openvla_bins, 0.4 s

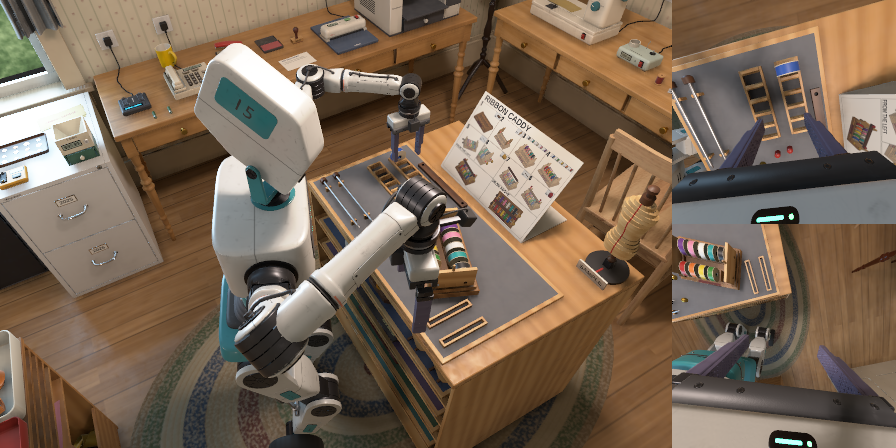R 144 136 932, 6 66 75, 11 74 -66, 128. L 236 -236 1637, 6 66 75, 92 -32 21, 74. Base. Camera 1212, -6 -66 -75

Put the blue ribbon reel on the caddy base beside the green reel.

128 128 128 128 128 128 255 122 92 189 127 119 116 147 128 128 128
